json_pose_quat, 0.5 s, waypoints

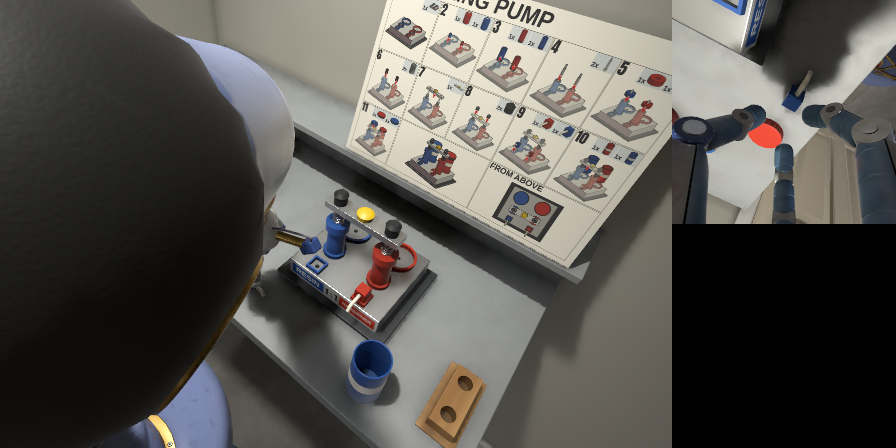R 376 58 91, 18 21 -96, -97 21 -14, 36, tips 0 -26 147, 23 13 147, -22 13 147. Base. Camera 105 -231 589, 61 32 -73, 54 -84 8
{"arm": {"position": [0.376, 0.058, 0.091], "rotation": [0.138, -0.627, 0.766, 0.021], "gripper": 0.036, "thumb": [0.000, -0.026, 0.147], "index": [0.023, 0.013, 0.147], "middle": [-0.022, 0.013, 0.147]}, "base": [0.000, 0.000, 0.000]}

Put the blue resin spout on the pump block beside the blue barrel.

{"arm": {"position": [0.376, 0.073, 0.027], "rotation": [0.136, -0.646, 0.751, 0.025], "index": [0.022, 0.013, 0.147], "middle": [-0.022, 0.013, 0.146]}}
